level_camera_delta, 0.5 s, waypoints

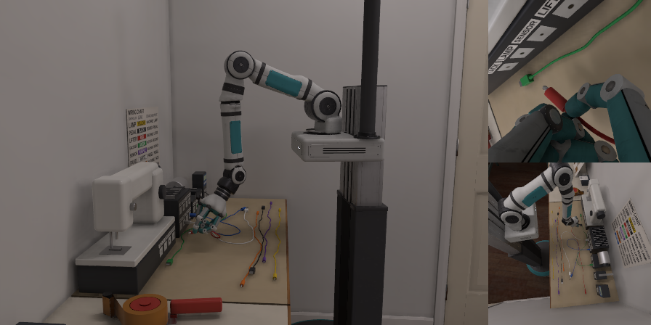R -169 492 1513, -53 77 -36, 85 52 -14, 23, tips 0 24 113, 8 -3 132, -17 -18 83, -7 6 132, -27 -8 147. Base. Camera 561, 0 15 99, 100 0 0

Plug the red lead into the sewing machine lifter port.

R485510527501544499496t500504494i493505494m504500510r506495494l500500500 B500500500
